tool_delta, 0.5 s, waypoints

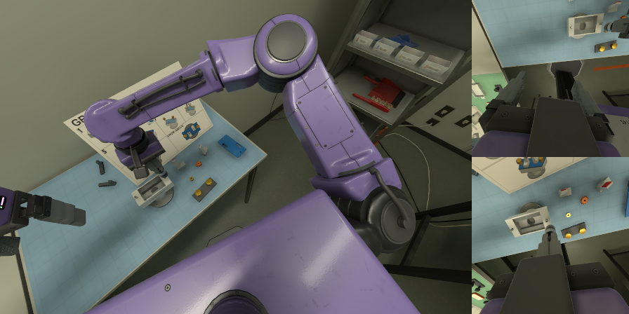R -240 452 225, 1 100 0, 79 -1 62, 5. L -333 311 31, 0 100 0, 90 0 44, 94. Camera 628, 0 87 50, 100 0 0

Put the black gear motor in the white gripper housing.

R506441534501501490495 L500499501500500500500
